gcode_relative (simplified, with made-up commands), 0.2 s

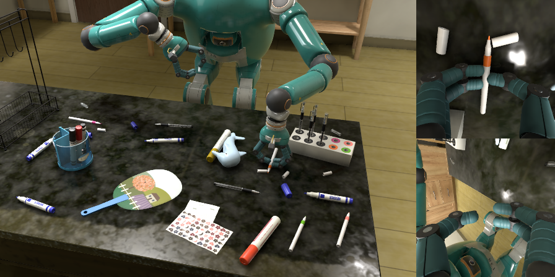R 455 -25 645, -15 69 -71, 18 -69 -70, 20, tips 0 -19 129, 12 19 130, -12 19 130. L 679 265 448, 1 0 -100, -10 -100 0, 3, tips 0 11 127, 12 -10 129, -12 -10 129. Base. Camera 1755 290 1277, -81 -17 -57, -21 98 0

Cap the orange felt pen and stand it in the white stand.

T1 G91 G1 X2.7 Y-17.8 Z-4.8 A-0.9 B-8.2 C9.0 S16.2
T1 M100 (thumb) 0.0 1.0 -0.2
T1 M100 (index) 0.0 -0.2 -0.2
T1 M100 (middle) 0.0 -0.2 -0.2
T2 G91 G1 X0.0 Y0.0 Z11.2 A0.0 B0.0 C0.0 S0.0
